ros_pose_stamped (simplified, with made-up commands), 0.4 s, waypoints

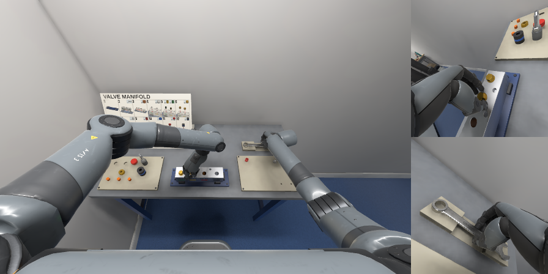R 649 -352 15, -1 0 -100, 100 -3 -1, 15, tips 17 31 124, 25 63 124, 6 63 124, -14 43 56. L 452 64 74, 1 0 -100, 78 -63 1, 24, tips 17 -27 124, 25 -66 124, 6 -69 125, -13 -42 58. Base. Head 0 52. Camera 125 -1 751, 62 0 -78, 0 -100 0
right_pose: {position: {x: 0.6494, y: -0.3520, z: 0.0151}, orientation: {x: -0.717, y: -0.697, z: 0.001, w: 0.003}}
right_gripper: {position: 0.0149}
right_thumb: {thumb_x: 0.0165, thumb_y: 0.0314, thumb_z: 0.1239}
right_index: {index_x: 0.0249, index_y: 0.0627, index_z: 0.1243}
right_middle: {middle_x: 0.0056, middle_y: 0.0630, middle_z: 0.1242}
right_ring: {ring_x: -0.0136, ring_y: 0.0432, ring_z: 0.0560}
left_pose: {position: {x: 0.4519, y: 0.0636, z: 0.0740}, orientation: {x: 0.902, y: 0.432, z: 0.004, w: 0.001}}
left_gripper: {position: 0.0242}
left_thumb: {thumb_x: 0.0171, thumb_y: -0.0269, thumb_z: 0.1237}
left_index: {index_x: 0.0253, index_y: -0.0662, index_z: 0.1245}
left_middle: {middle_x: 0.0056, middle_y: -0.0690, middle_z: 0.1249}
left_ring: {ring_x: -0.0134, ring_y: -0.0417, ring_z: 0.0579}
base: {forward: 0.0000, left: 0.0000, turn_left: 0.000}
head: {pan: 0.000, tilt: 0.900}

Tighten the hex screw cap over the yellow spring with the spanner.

right_pose: {position: {x: 0.6497, y: -0.3516, z: 0.0154}, orientation: {x: -0.717, y: -0.697, z: 0.001, w: 0.002}}
right_gripper: {position: 0.0000}
right_thumb: {thumb_x: 0.0183, thumb_y: 0.0476, thumb_z: 0.1193}
right_index: {index_x: 0.0240, index_y: 0.0544, index_z: 0.1215}
right_middle: {middle_x: 0.0056, middle_y: 0.0556, middle_z: 0.1213}
right_ring: {ring_x: -0.0135, ring_y: 0.0433, ring_z: 0.0559}
left_pose: {position: {x: 0.4511, y: 0.0657, z: 0.0733}, orientation: {x: 0.636, y: 0.771, z: -0.002, w: 0.003}}
left_gripper: {position: 0.0324}
left_thumb: {thumb_x: 0.0166, thumb_y: -0.0231, thumb_z: 0.1236}
left_index: {index_x: 0.0259, index_y: -0.0707, index_z: 0.1249}
left_middle: {middle_x: 0.0056, middle_y: -0.0710, middle_z: 0.1249}
left_ring: {ring_x: -0.0133, ring_y: -0.0404, ring_z: 0.0658}
base: {forward: 0.0001, left: 0.0000, turn_left: 0.000}
head: {pan: 0.002, tilt: 0.900}
